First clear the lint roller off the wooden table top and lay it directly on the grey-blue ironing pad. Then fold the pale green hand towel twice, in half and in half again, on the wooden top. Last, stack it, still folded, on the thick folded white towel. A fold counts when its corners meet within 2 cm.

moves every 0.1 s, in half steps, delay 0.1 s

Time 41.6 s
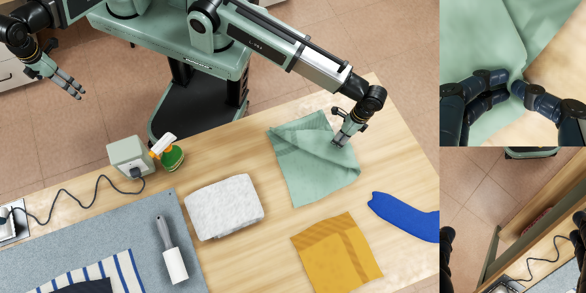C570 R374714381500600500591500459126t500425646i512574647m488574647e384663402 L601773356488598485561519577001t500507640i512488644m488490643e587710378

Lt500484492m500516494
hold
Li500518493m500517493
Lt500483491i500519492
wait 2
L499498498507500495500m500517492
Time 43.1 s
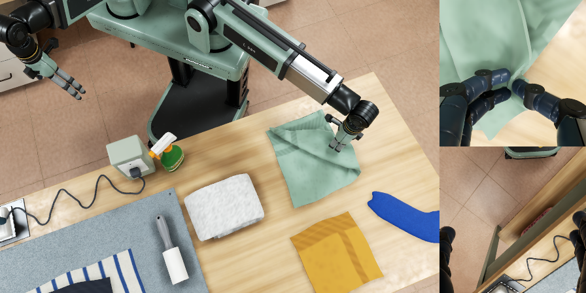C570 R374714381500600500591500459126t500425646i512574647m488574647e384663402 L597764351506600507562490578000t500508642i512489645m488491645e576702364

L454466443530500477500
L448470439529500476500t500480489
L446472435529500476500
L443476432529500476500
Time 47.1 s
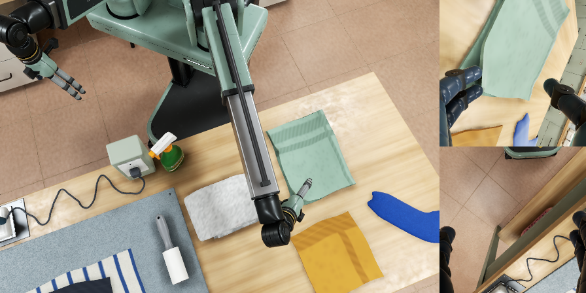C570 R374714381500600500591500459126t500425646i512574647m488574647e384663402 L560758307544567559540426554080t500550647i512452648m488452647e527713295

L513456533470470516500t500508499i500491499
L514456535468470517500
L515462537468468517500
L515472539467466515500
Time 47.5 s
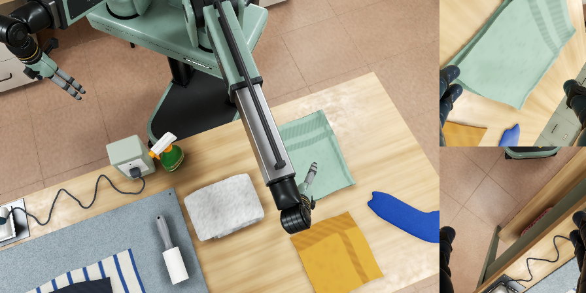C570 R374714381500600500591500459126t500425646i512574647m488574647e384663402 L562751311529580553536440572116t500568646i512434647m488434647e536701303

L518484545468466511500
L519498548470464505500
L519510553471464503500
L519518555470462501500
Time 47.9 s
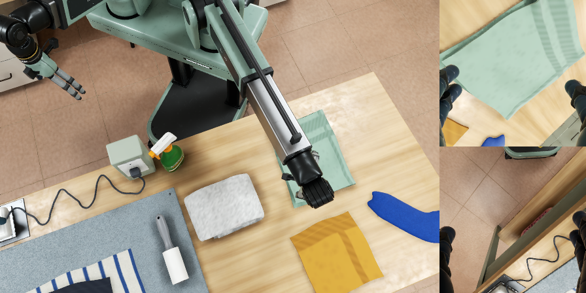C570 R374714381500600500591500459126t500425646i512574647m488574647e384663402 L565748318513591540523458588118t500569646i512433647m488434646e546693317

L520520557470462501500
L523522558470462501500
L523522558472462500500
L521522558472462500500
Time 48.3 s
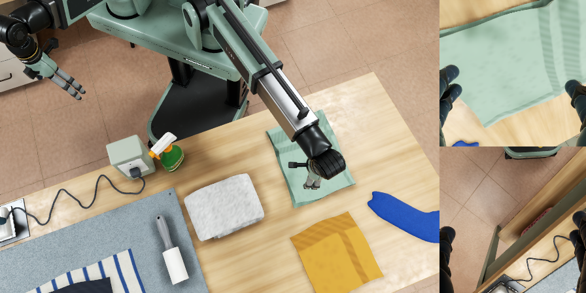C570 R374714381500600500591500459126t500425646i512574647m488574647e384663402 L568752328505597526502474597118t500569646i512433647m488434646e552693334

L520522557472462500500
L519522555472464500500
L517518549474468499500
L513514538480474499500
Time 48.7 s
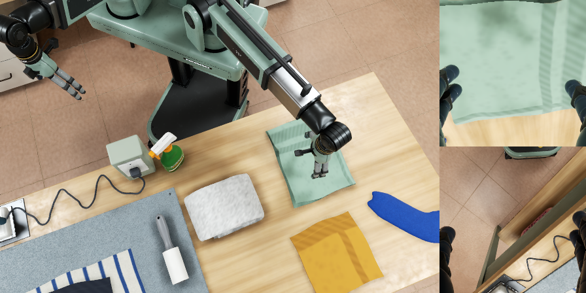C570 R374714381500600500591500459126t500425646i512574647m488574647e384663402 L572756337501600510480490598118t500569646i512433647m488433646e556695351

L508508527487482499500
hold
hold
L501500502
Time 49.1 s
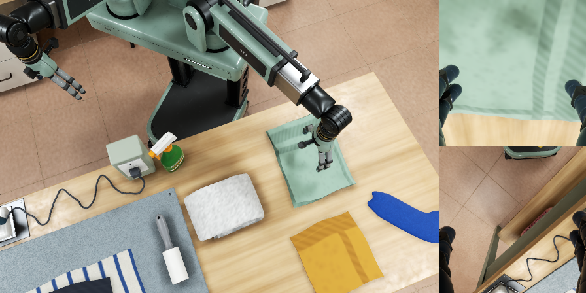C570 R374714381500600500591500459126t500425646i512574647m488574647e384663402 L574758342500600500468500595118t500569646i512433647m488434646e557696361

hold
hold
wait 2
L497514499500502500500
L497532497498504501500
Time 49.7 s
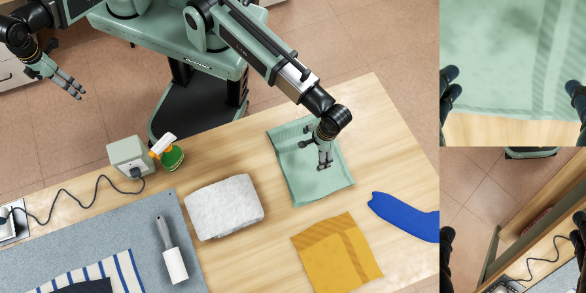C570 R374714381500600500591500459126t500425646i512574647m488574647e384663402 L574758342500600500468500595118t500569646i512433647m488434646e557697361

L499550496498506501500
L499558496500506500500
L499556498
L497546499500502500500
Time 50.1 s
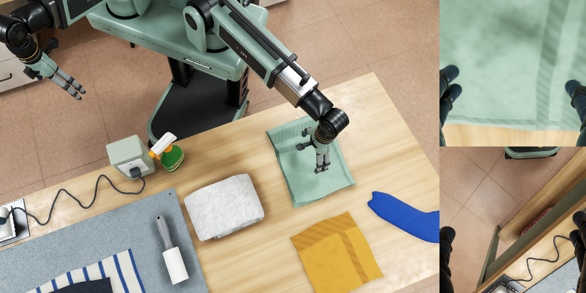C570 R374714381500600500591500459126t500425646i512574647m488574647e384663402 L574766342500600500471500596118t500569646i512433647m488434646e557702361

L498528501
hold
hold
Lt500499500
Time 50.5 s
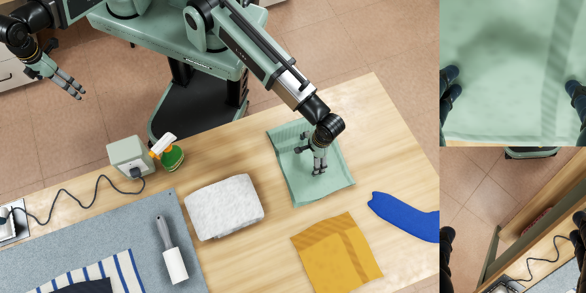C570 R374714381500600500591500459126t500425646i512574647m488574647e384663402 L574772342500600500472500596118t500569646i512433647m488433646e557707361

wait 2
L500500500
L500502500
L500504500
hold
L500504500500498500500
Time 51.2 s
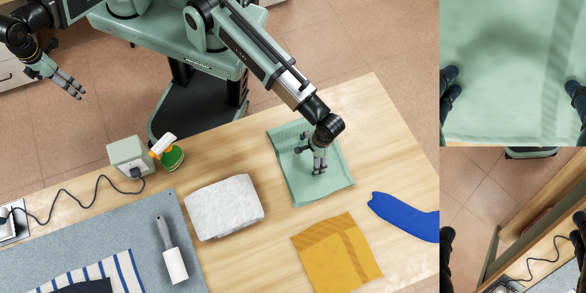C570 R374714381500600500591500459126t500425646i512574647m488574647e384663402 L574772342500600500472500596118t500568645i512433647m488433646e557708361

L500502500500492500500
L500502500500482500500
L502502499500472500500
L504502500500466500500
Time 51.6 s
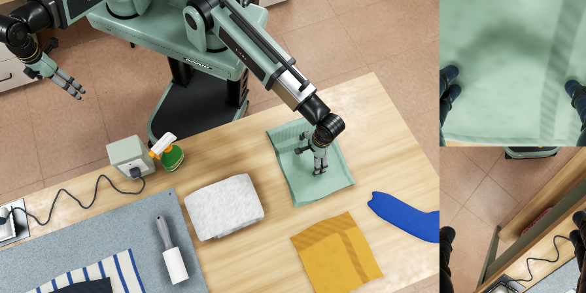C570 R374714381500600500591500459126t500425646i512574647m488574647e384663402 L574773342500600500466500594118t500568645i512433647m488433646e557708361

L504502500500464500500m500500501
L504502500500462500500
L504502500500460500500t500499500m500501501
L504502500500460500500
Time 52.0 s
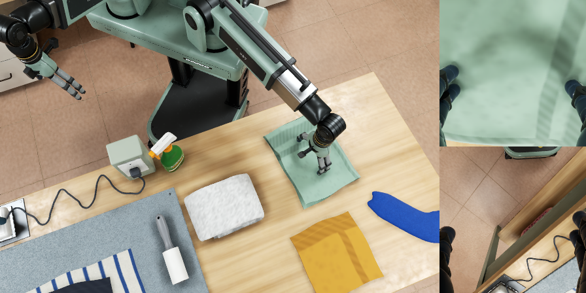C570 R374714381500600500591500459126t500425646i512574647m488574647e384663402 L575773342500600499448500585119t500568645i512433647m488432647e558708361

L504504500500460500500
L504504500500460500500m500502500
L504502500500460500500
L504502500501462502500m500503501
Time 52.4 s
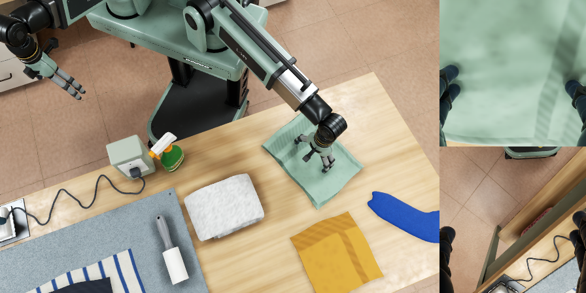C570 R374714381500600500591500459126t500425646i512574647m488574647e384663402 L576773342500600499430501571119t500569645i512433647m488432647e559708361

L504502500501462502500t500498501m500503501
L504504499500460500500
L504504500502460499500
L504502500502460499500
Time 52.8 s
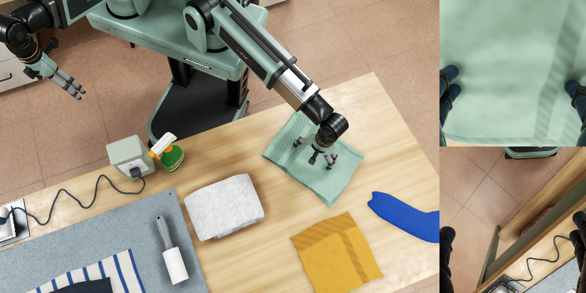C570 R374714381500600500591500459126t500425646i512574647m488574647e384663402 L577773342500600499416500554118t500568645i512433647m488433647e560708361

L504502500500460500500
L504504500500460500500i500500499
L504504500500460500500
L504504499501460502500
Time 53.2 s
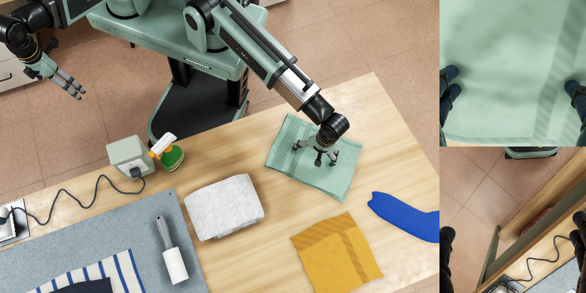C570 R374714381500600500591500459126t500425646i512574647m488574647e384663402 L577773342500600500406501534118t500568646i512433646m488433647e560708361

L504502499500460500500
L504502500500460500500m500503500
L504502500500460500500
L504504500500460500500i500499500
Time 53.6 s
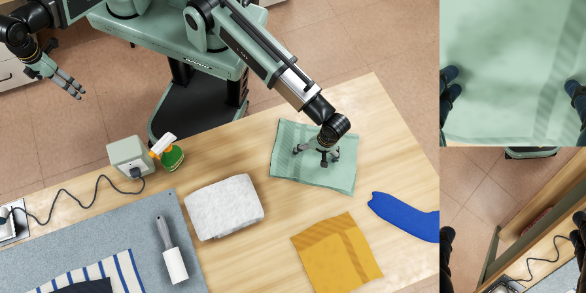C570 R374714381500600500591500459126t500425646i512574647m488574647e384663402 L578773342500600500401500512117t500568646i512433646m488434647e561708361

L504504500500460500500i500499501
L504502500500460500500m500501501
L504502500500460500500
L504504500500460500500m500501501
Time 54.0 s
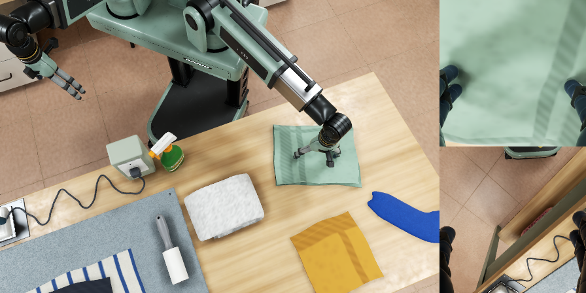C570 R374714381500600500591500459126t500425646i512574647m488574647e384663402 L579773342500600500401500489117t500568646i512433647m488434646e562708361

L504504500500462500500
L504504500500462500500t500499500
L504504500501460502500
L504502500501460502500
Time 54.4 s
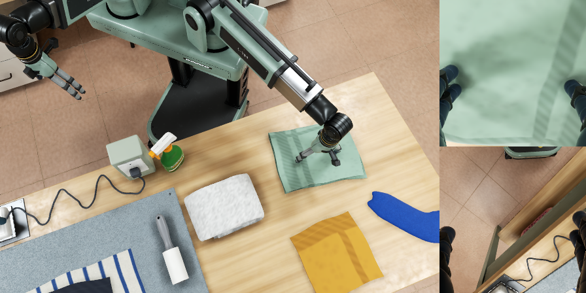C570 R374714381500600500591500459126t500425646i512574647m488574647e384663402 L580773342501600500405500468118t500568645i512433647m488433647e562708361

L505502502500460500500
L503504501500466500500
L503504501500472500500
L500504500501480502500
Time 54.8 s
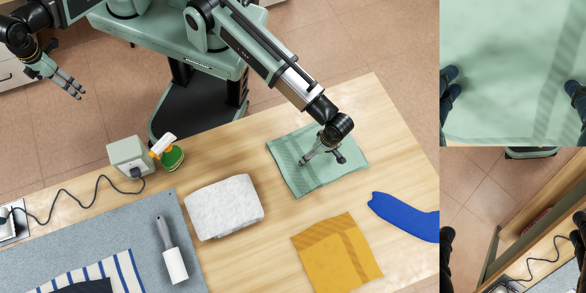C570 R374714381500600500591500459126t500425646i512574647m488574647e384663402 L581773343501600500414500449118t500568645i512433647m488433647e563708361

hold
hold
Lt500500501i500501500
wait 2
L500488500500504500500t500488500i500511500m500512500
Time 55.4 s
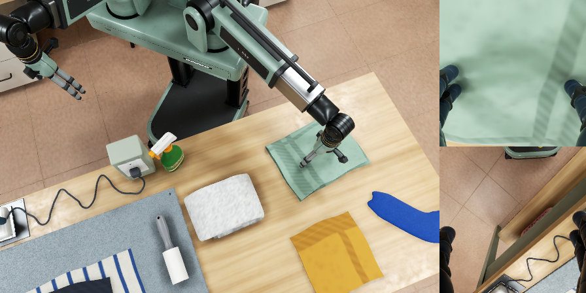C570 R374714381500600500591500459126t500425646i512574647m488574647e384663402 L581773343500600500417500444118t500568646i512433647m488433647e563708360

L502474499500512500500i500512500
L506462500498524501500i500512500m500512500
L508456499498534501500t500494499i500512500m500511500
L512464497500540500500t500496499i500512500m500512500
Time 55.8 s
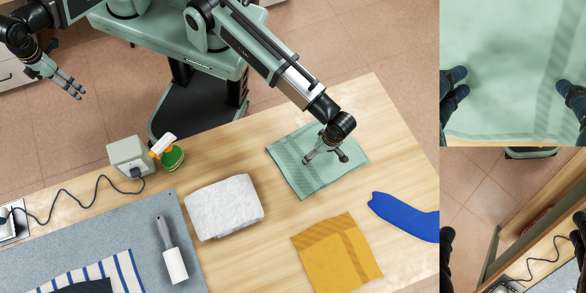C570 R374714381500600500591500459126t500425646i512574647m488574647e384663402 L581770343500600500414500449096t500557646i512444647m488444647e564706361

L514476497500548500500t500496500i500512500m500512500
L522484496500562500500t500494500i500512500m500512500
L529486497500578500500t500492500i500512500m500512500
L533484496500590500500t500491500i500512500m500512500
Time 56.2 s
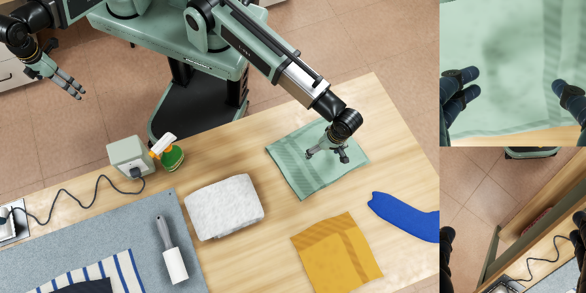C570 R374714381500600500591500459126t500425646i512574647m488574647e384663402 L584765342500600500403500475078t500552646i512457647m488457647e566702360

L535484495500594500500t500491500i500505500m500505500
L535484495500596500500t500491500i500505500m500505500
L535486495500596500500t500489500
L535490495500596500500t500495499i500505499m500505499
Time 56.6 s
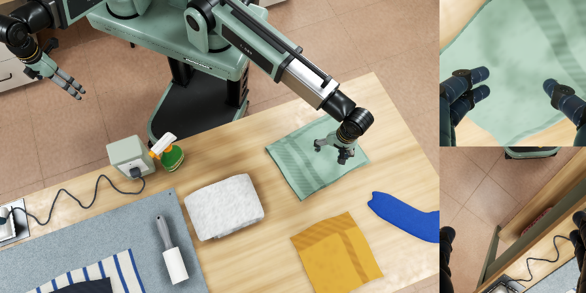C570 R374714381500600500591500459126t500425646i512574647m488574647e384663402 L590762341499600500404499528058t500542646i512466647m488466647e572700359

L535494495499594498500t500484497i500515497m500515497
L535496495499594498500t500497500i500503500m500503500
L533498496499596498500t500487498i500508499m500508499
L533498496500596500500t500503501i500493501m500493501
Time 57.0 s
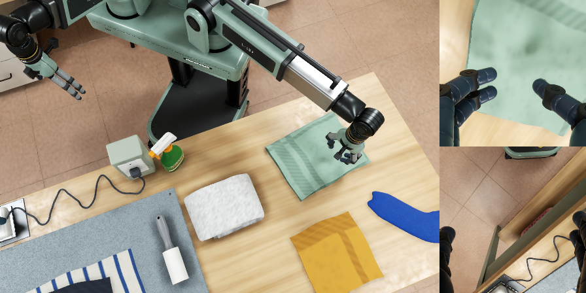C570 R374714381500600500591500459126t500425646i512574647m488574647e384663402 L596761341500600500434500575035t500529644i512476645m488476645e578699358

L535498495500596500500t500503501i500494501m500494501
L535500495500596500500
L533502496499596498500
L531506496499596498500
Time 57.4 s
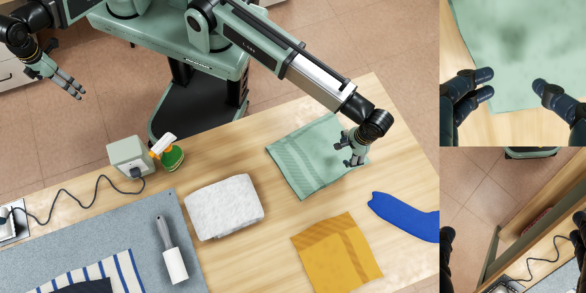C570 R374714381500600500591500459126t500425646i512574647m488574647e384663402 L602761340499600500485500599043t500531645i512471646m488471647e583699356

L530510495499596498500
L530510495500596500500
L528510495502592499500
L525508497500580500500
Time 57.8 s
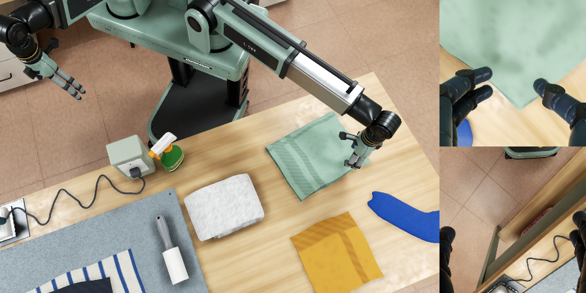C570 R374714381500600500591500459126t500425646i512574647m488574647e384663402 L608763339500600500541500591045t500532646i512470647m488470647e588701355

L519508499500564500500
L514506499500552500500
L512508497499544498500
L510516498499536498500
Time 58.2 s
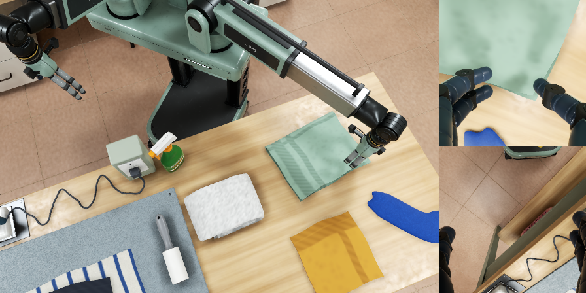C570 R374714381500600500591500459126t500425646i512574647m488574647e384663402 L612765339499600500575500566045t500532646i512470647m488470647e592702354

L506526500499530498500
L502536499500522500500
L500538500500516500500
L499528498
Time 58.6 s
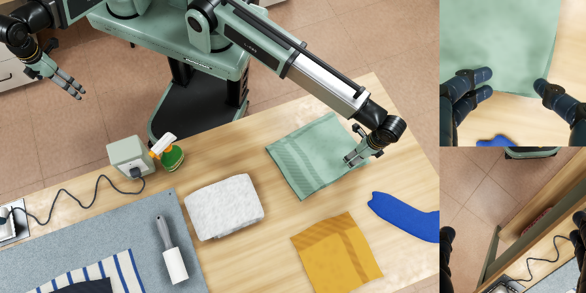C570 R374714381500600500591500459126t500425646i512574647m488574647e384663402 L613769338500600500586500551045t500532646i512470647m488470647e593706354

L498514501
hold
L498502501m500499500
hold
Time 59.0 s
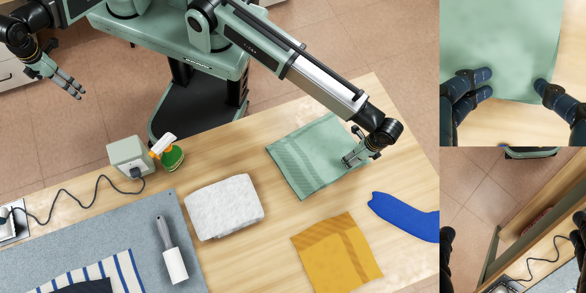C570 R374714381500600500591500459126t500425646i512574647m488574647e384663402 L613772338500600500588500547045t500532645i512469647m488470646e594709354

hold
Li500499500
L497506499
L497508499
hold
L498508501t500496499i500503500m500503500
Lt500485496i500510498m500510498
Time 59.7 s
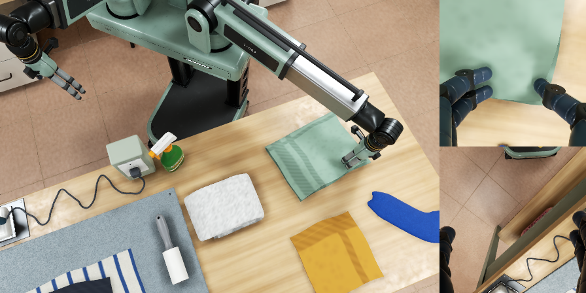C570 R374714381500600500591500459126t500425646i512574647m488574647e384663402 L613773338500600500588500547045t500532645i512469646m488470646e594709354

L500508500t500476493i500518496m500517496
L500508500t500476492i500519495m500519495
L500508500t500479492i500519495m500520495
L498508501t500487496i500513497m500514497
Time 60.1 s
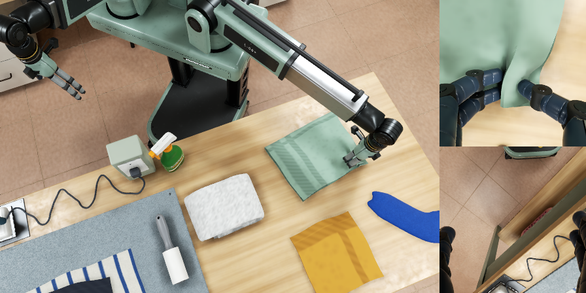C570 R374714381500600500591500459126t500425646i512574647m488574647e384663402 L613773338500600500588500547011t500512640i512484643m488483643e594709354

Lt500495500i500507499m500507499
L498508501t500501502i500503501m500503501
L500510500t500503503i500501501m500501501
Lt500504504i500499502m500499502
L498512501t500504503
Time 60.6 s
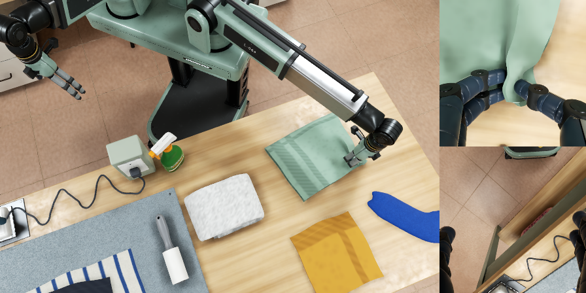C570 R374714381500600500591500459126t500425646i512574647m488574647e384663402 L613773338500600500588500547007t500510641i512486644m488486644e594709354

Lt500504503
Lt500497500i500504500m500504500
L498510501t500488496i500511497m500511497
Lt500483492i500515495m500515495
hold
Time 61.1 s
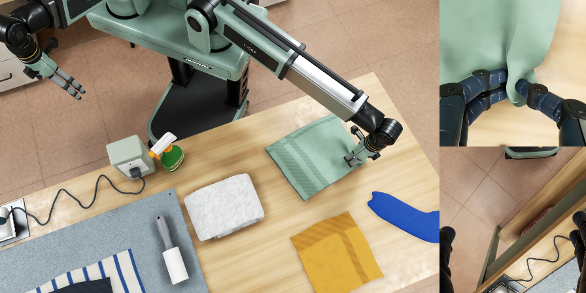C570 R374714381500600500591500459126t500425646i512574647m488574647e384663402 L613773338500600500588500547005t500510642i512488644m488488644e594709354

L500512500t500480489i500517493m500516493
Lt500480489i500517493m500516493
hold
Lt500480489m500517493
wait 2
L498498501i500517493
L498486501
L497476499
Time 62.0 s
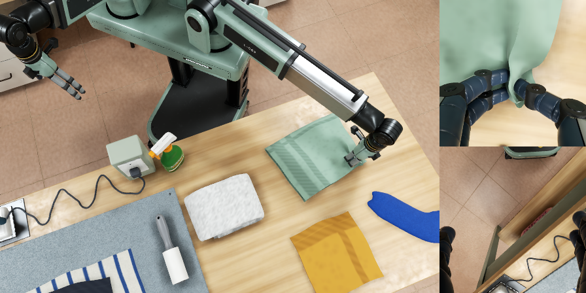C570 R374714381500600500591500459126t500425646i512574647m488574647e384663402 L613773338500600500588500547002t500509642i512490644m488490644e594709354

L496470500i500517492
L496474500t500479488i500517492m500517492
L497484499
hold
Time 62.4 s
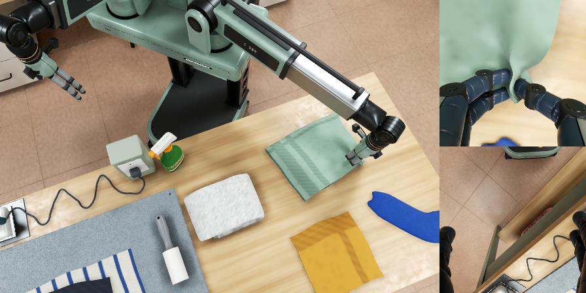C570 R374714381500600500591500459126t500425646i512574647m488574647e384663402 L613769338500600500588500547001t500509642i512490644m488491644e593706354

hold
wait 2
L500500496
L503504490
L503504490t500487494i500510496m500510496
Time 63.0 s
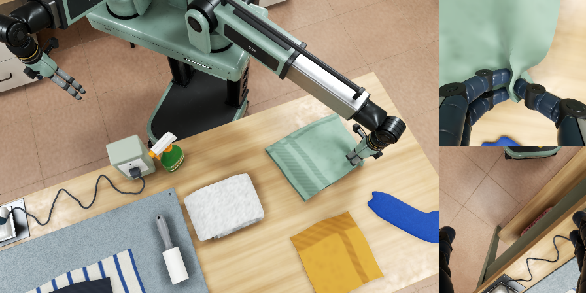C570 R374714381500600500591500459126t500425646i512574647m488574647e384663402 L613769338500600500588500547001t500509642i512490644m488491644e593705354

Lt500502500i500497500m500497500
Lt500513503i500488502m500488502
Lt500515503i500486502m500486502
Lt500516503i500487502m500487502
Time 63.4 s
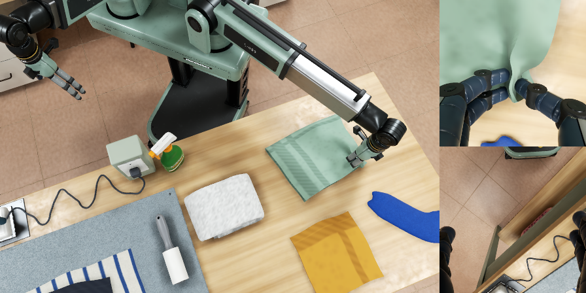C570 R374714381500600500591500459126t500425646i512574647m488574647e384663402 L613769337500600500588500547008t500512643i512487645m488487645e594706352

Lt500507501i500494501m500494501
Lt500502500i500499500
Lt500505500i500495500m500494500
L495492498t500507500i500492500m500492500
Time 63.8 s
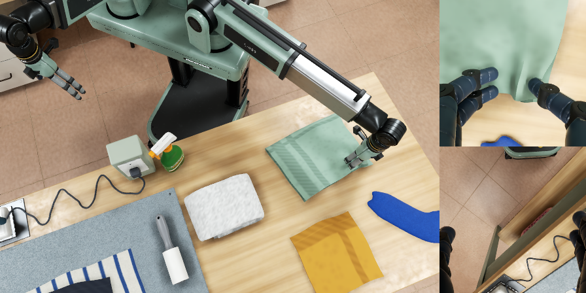C570 R374714381500600500591500459126t500425646i512574647m488574647e384663402 L613770337500600500588500547032t500526646i512476647m488476647e594706352

L492486497t500505500i500494500m500495500
L490486495t500512500i500487500m500487500
L490488495m500490500
hold
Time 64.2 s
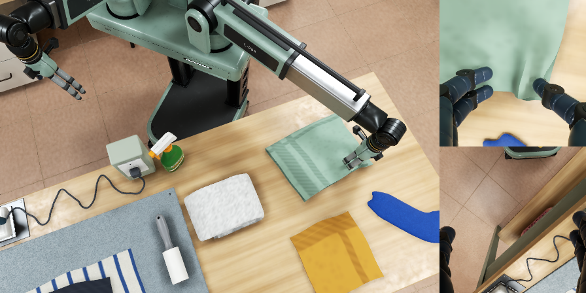C570 R374714381500600500591500459126t500425646i512574647m488574647e384663402 L612768336500600500588500547046t500532646i512469647m488469647e593705352

hold
hold
hold
L498506507499502503500t500495500i500505500m500505500
L497516514498502505500
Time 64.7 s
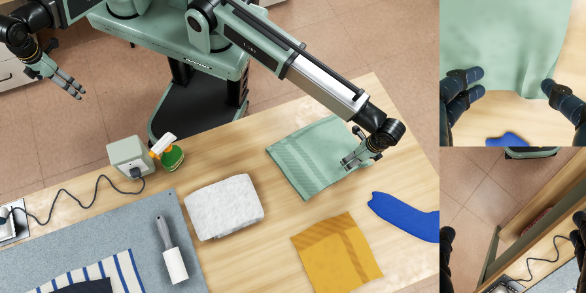C570 R374714381500600500591500459126t500425646i512574647m488574647e384663402 L612768336500600500588500547063t500541646i512460647m488461647e592704352

L497522514498502505500i500505500
L499522509t500494499i500505499m500505499
L499518503t500499500i500501500m500501500
L500514500
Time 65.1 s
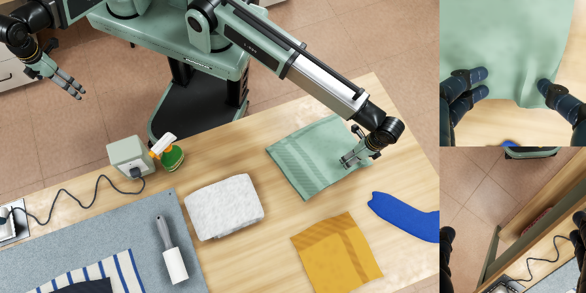C570 R374714381500600500591500459126t500425646i512574647m488574647e384663402 L611771338497600499589503546053t500535646i512465647m488466647e593707354

L497508499
hold
hold
hold
Lt500502500
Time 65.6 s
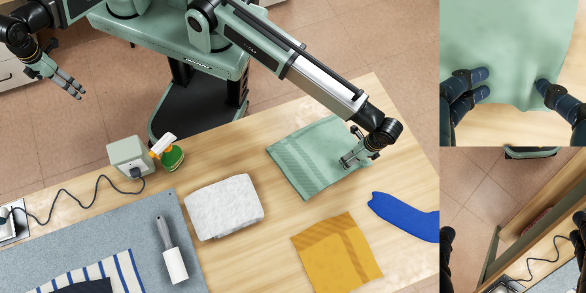C570 R374714381500600500591500459126t500425646i512574647m488574647e384663402 L611772338498600499589503546051t500535645i512466646m488467646e593709354

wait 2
L500504500498500501500
L500508500499500503500m500499500
hold
L500510500499500503500
Lt500497500i500503500m500503500
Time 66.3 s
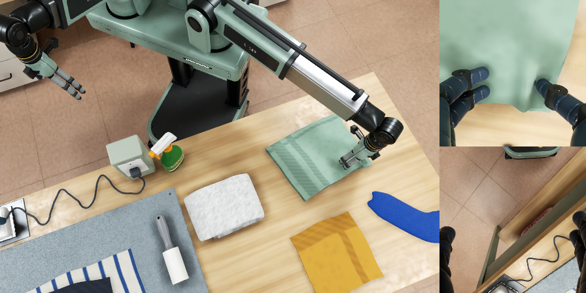C570 R374714381500600500591500459126t500425646i512574647m488574647e384663402 L612773338497600498589503546051t500534645i512466647m488466646e594709354

Lt500488498i500510499m500510499
L497510499t500478494i500518496m500518496
L497512499499500503500t500470490i500524494m500524494
Lt500474490i500522493m500522493
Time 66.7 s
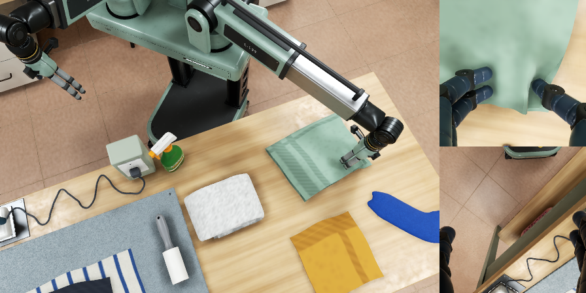C570 R374714381500600500591500459126t500425646i512574647m488574647e384663402 L612773338497600498588504546036t500526643i512472646m488473645e594709355

L500508500499500503500t500483494i500517496m500517496
L501506502499500503500t500487496i500514496m500513497
L501508502500500504500t500490498i500512498m500510499
L501510502t500486494i500515495m500514496
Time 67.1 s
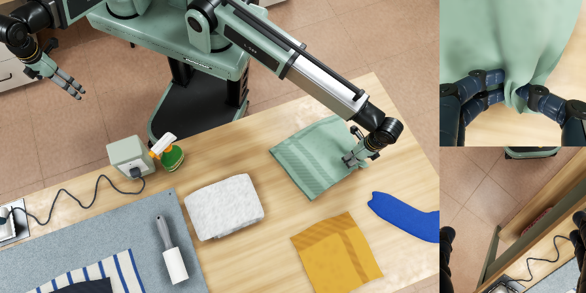C570 R374714381500600500591500459126t500425646i512574647m488574647e384663402 L611774338495600497588506546007t500510639i512485643m488486643e595710355

L501512502500500504500t500485494i500516495
Lt500484492i500517494m500516494
L501512502498500505500t500483492i500518494
Lm500516494
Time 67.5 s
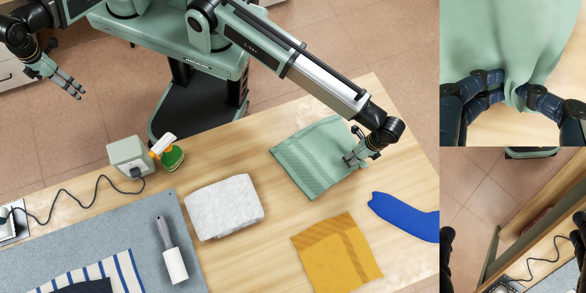C570 R374714381500600500591500459126t500425646i512574647m488574647e384663402 L611774338493600496588508546006t500509640i512485644m488487643e596710355

Li500518493m500516494
Lt500483492i500519493m500517494
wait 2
L498502501
L497492499t500482491
